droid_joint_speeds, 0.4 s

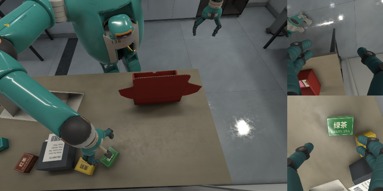R joints 96 61 -105 71 -69 67 -91, 551 -332 906, 0 1 -100, 43 -90 -1, 85, tips 0 -52 146, 12 50 147, -12 50 147. L joints 46 111 -47 124 -77 72 76, 308 426 973, 0 0 -100, 70 72 0, 88, tips 0 53 145, 12 -52 147, -12 -52 147. Torso joints 486. Base. Camera 742 -234 1491, -45 25 -86, 53 85 -4

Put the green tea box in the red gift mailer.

[-0.07, -0.19, 0.05, -0.38, 0.06, 0.07, -0.19, 0.32, 0.000, 0.000, 0.000, 0.000, 0.000, 0.000, 0.000, 0.000, 0.000, 0.00, 0.01, 0.00, 0.00, 0.00, 0.00, 0.00, 0.30, 0.000, 0.000, 0.000, 0.000, 0.000, 0.000, 0.000, 0.000, 0.000, 0.000, 0.000, 0.000, 0.000]
